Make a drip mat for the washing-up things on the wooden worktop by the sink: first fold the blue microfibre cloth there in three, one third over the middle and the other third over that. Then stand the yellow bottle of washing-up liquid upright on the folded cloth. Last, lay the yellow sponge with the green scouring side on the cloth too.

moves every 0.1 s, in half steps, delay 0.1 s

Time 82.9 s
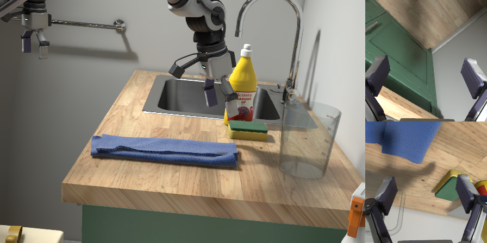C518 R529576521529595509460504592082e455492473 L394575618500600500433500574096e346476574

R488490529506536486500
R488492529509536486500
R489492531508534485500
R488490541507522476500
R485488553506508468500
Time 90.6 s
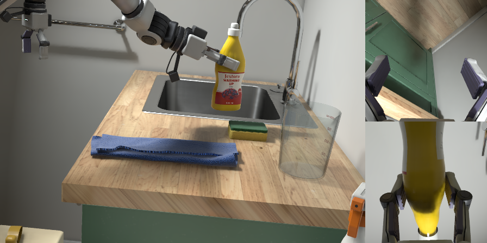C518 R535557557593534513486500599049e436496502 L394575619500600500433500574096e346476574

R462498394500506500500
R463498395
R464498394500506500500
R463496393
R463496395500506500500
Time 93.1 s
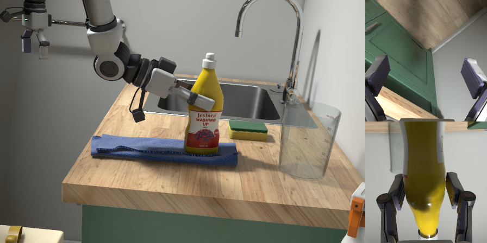C518 R518569507594534507492500600056e443481474 L394575619500600500433500574096e346476574

R497498499500500500514
R497498499
R497496499
hold
hold
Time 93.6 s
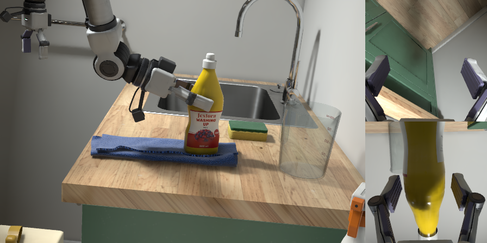C518 R518569507594534507492500600070e443481474 L394575619500600500433500574096e346476574

hold
hold
hold
R500500500
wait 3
R474496498500500504514
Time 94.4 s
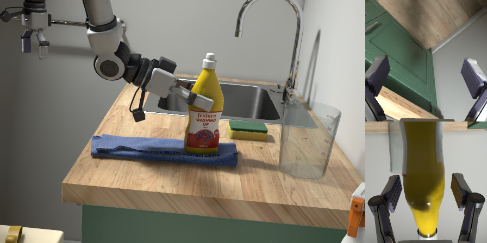C518 R518569507594534507492500600070e443481474 L394575619500600500433500574096e346476574

R448494496499498507500
R423490496498496510500
R415492493498494510500
R411492495499494512500
R417494501499494514500
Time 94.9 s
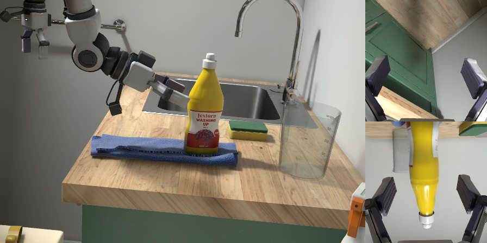C518 R504567506591540510489500599084e433475476 L394575618500600500433500574096e346476574

R438496533498494517500
R461502568496492522500
R483506595495492525500
R496508604496490527500
R513514602496492527500
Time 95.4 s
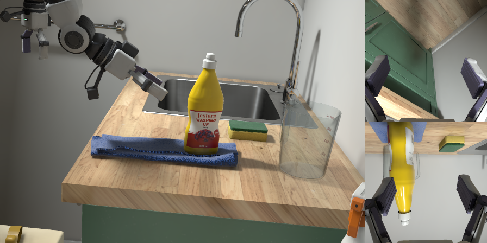C518 R493568519583554513484501599084e413471488 L394575619500600500433500574096e346476574

R534518595498494526500
R564528575500500525500
R592532553501506522500
R608538538500510518500
R613536530499512516500
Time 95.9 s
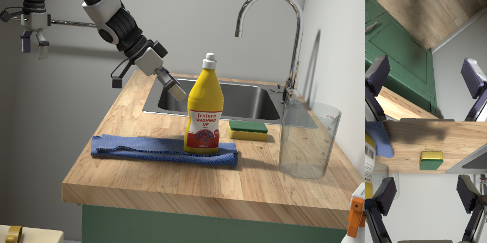C518 R507574538571570511485500599084e422480495 L394575619500600500433500574096e346476574

R612536527499512516500
R610534528499512516500
R607536527500512513500
R602534525500512513500
R578526520500508509500
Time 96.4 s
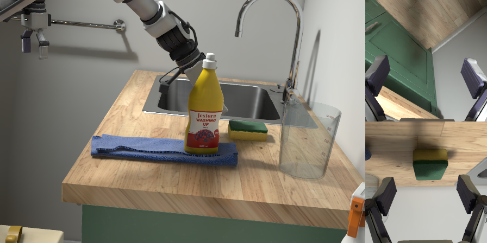C518 R534583545561579502496500600084e446500497 L394575619500600500433500574096e346476574

R551516511501504506500
R523506506
hold
hold
hold
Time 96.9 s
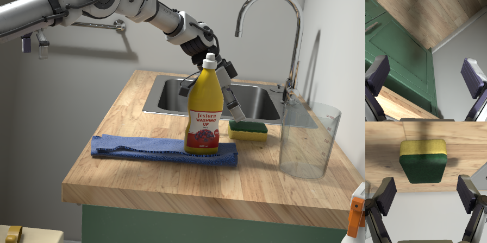C518 R543587548557582501499500600084e455516499 L394575618500600500433500574096e346476574

hold
R507514496
R515528494
R520538494
R520538496499502498500
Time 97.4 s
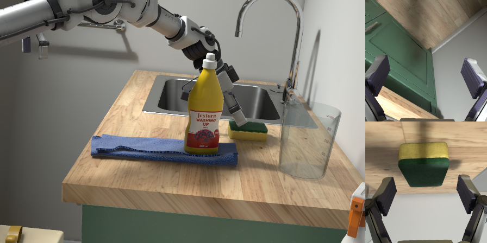C518 R545590548557582501499500600084e456518499 L394575619500600500433500574096e346476574

R519536497
R516532496
R510518497
R503506496
hold
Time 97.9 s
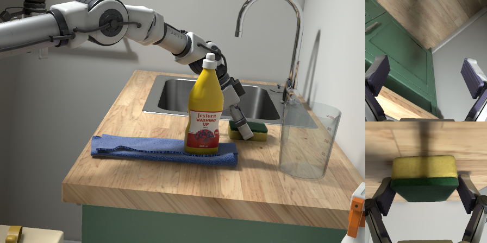C518 R550598547558582500500500600084e459529500 L394575619500600500433500574096e346476574

R496498497500500500479
hold
R496498497
hold
hold
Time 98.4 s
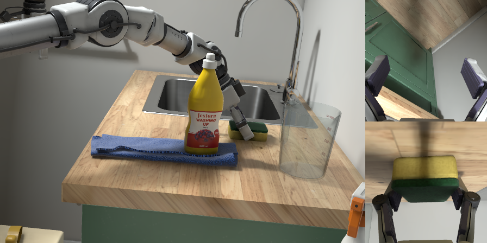C518 R550598547557582500500500600063e459529500 L394575619500600500433500574096e346476574

hold
R496498497500500500490
R496498497500500500490
R496498497500500500490
hold
hold
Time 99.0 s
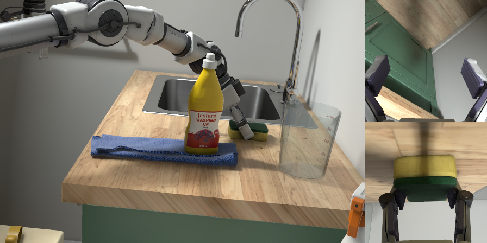C518 R550597547557582500500500600050e459529500 L394575618500600500433500574096e346476574

hold
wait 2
R496490497
R496472497
R487452498
R470440498
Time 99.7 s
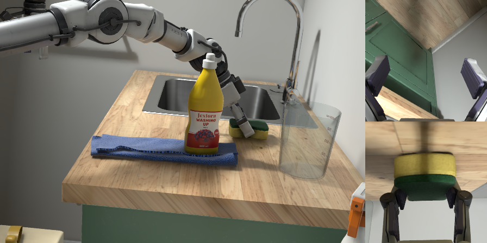C518 R550595547557582500500500600050e459528500 L395575619500600500433500574096e346476574

R458442497
R458454497
R470470498
R486486499500500500500
hold
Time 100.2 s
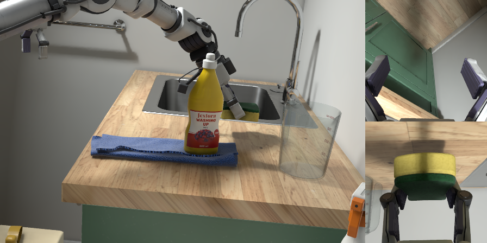C518 R542584547558582500500500600050e454513499 L394575619500600500433500574096e346476574

hold
hold
hold
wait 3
R496498497
hold
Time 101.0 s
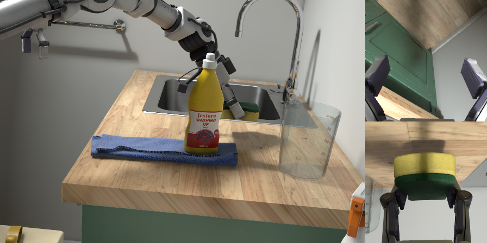C518 R542584547558582500500500600050e453513499 L394575619500600500433500574096e346476574

hold
hold
R477496494
R451494488500498500500
R417490480
R396488474
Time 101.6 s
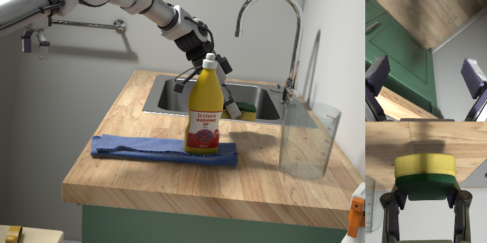C518 R538584546558582500499500600050e451508498 L395575619500600500433500574096e346476574

R383488471498498501500
R380490471
R381490472499498503500
R382490470
R384490464499498503500
